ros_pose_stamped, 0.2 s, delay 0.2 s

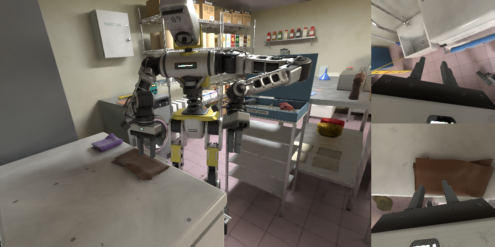R 490 -60 923, 7 -6 -100, -15 -99 5, 44. L 460 262 954, 49 -1 -87, -76 -49 -43, 40. Base. Camera 1042 289 1266, -89 -30 -34, -29 95 -6
right_pose: {position: {x: 0.4899, y: -0.0600, z: 0.9233}, orientation: {x: 0.996, y: -0.077, z: 0.038, w: 0.028}}
right_gripper: {position: 0.0441}
left_pose: {position: {x: 0.4596, y: 0.2622, z: 0.9545}, orientation: {x: -0.834, y: 0.490, z: -0.222, w: 0.126}}
left_gripper: {position: 0.0399}
base: {forward: 0.0000, left: 0.0000, turn_left: 0.000}

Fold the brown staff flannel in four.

right_pose: {position: {x: 0.5115, y: -0.0310, z: 0.8989}, orientation: {x: 0.978, y: -0.201, z: -0.002, w: 0.048}}
left_pose: {position: {x: 0.4596, y: 0.2623, z: 0.9541}, orientation: {x: -0.834, y: 0.489, z: -0.222, w: 0.126}}
base: {forward: -0.0002, left: 0.0000, turn_left: 0.000}
